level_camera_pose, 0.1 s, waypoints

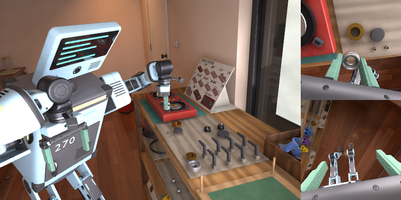R -269 370 600, 0 100 0, -60 0 -80, 110. L 50 452 1168, 0 100 -1, -11 -1 -99, 37. Base. Camera 1479, -3 33 94, 100 8 0
R433592400500600500440500420110 L513613542500600499489499401037 B500500500

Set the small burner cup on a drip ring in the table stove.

L519613563500600500508500400027 B500500501
